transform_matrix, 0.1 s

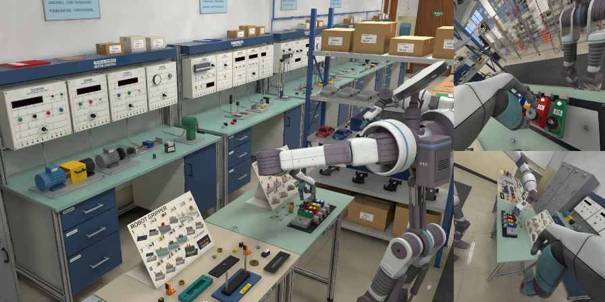R 598 -401 383, 0 0 -100, 17 99 0, 22, tips 24 29 133, 25 88 135, 9 54 92. L 514 161 112, -1 0 -100, 35 94 0, 1, tips 3 -42 153, 41 -72 154, 9 -55 87. Base. Camera -1105 1653 1169, 81 -49 -34, -52 -86 0
right matrix: -0.985 0.170 0.002 0.598 0.170 0.985 0.004 -0.401 -0.002 0.004 -1.000 0.383; gripper: 0.022; thumb: 0.024 0.029 0.133; index: 0.025 0.088 0.135; middle: 0.009 0.054 0.092
left matrix: -0.935 0.354 -0.006 0.514 0.354 0.935 0.004 0.161 0.007 0.002 -1.000 0.112; gripper: 0.001; thumb: 0.003 -0.042 0.153; index: 0.041 -0.072 0.154; middle: 0.009 -0.055 0.087
base: 0.000 0.000 0.000

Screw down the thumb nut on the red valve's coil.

right matrix: -0.985 0.170 0.003 0.598 0.170 0.985 0.004 -0.401 -0.002 0.004 -1.000 0.384; thumb: 0.025 0.029 0.133
left matrix: -0.935 0.355 -0.006 0.513 0.355 0.935 0.004 0.161 0.007 0.002 -1.000 0.112; gripper: 0.015; thumb: 0.018 -0.032 0.153; index: 0.026 -0.081 0.154
